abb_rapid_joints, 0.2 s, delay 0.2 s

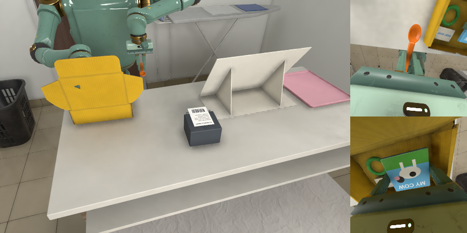R joints 72 9 -58 74 102 -132 99, 562 -59 840, 0 -1 -100, 2 -100 1, 99. L joints 120 40 -112 115 126 -90 98, 455 166 932, 0 0 -100, 1 -100 0, 13. Torso joints 257. Base. Camera 1430 157 1400, -77 13 -62, 17 99 -1
T_ROB_R: MoveAbsJ [71.8,9.1,-58.4,73.9,101.8,-131.6,99.0], vmax, fine, tool0;
T_ROB_R: g_MoveTo 99.5;
T_ROB_L: MoveAbsJ [119.8,40.2,-111.7,115.0,125.6,-90.0,97.9], vmax, fine, tool0;
T_ROB_L: g_MoveTo 13.0;
Set_torso [257.2];
Set_base [0.0,0.0,0.0];

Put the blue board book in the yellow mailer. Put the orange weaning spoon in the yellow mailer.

T_ROB_R: MoveAbsJ [67.5,8.0,-56.8,72.0,94.0,-127.3,93.9], vmax, fine, tool0;
T_ROB_R: g_MoveTo 93.8;
T_ROB_L: MoveAbsJ [120.0,40.3,-111.7,115.1,125.7,-90.0,98.0], vmax, fine, tool0;
T_ROB_L: g_MoveTo 8.2;
Set_torso [256.3];
Set_base [0.0,-0.2,0.0];
